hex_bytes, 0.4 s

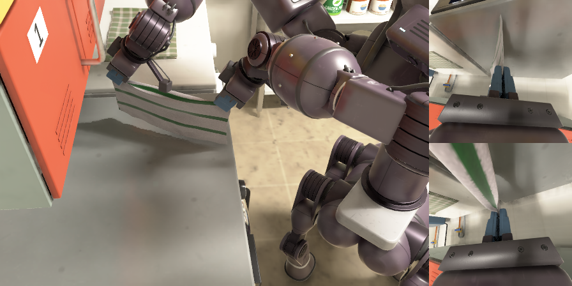R -223 588 809, -55 81 22, -32 4 -95, 3. L 30 592 721, -48 86 18, -32 2 -95, 2. Camera 1605, 1 71 71, 100 -1 0

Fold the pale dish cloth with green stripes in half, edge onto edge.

7D37CB7D9801800801FFF7D57D27D881380F836FFF
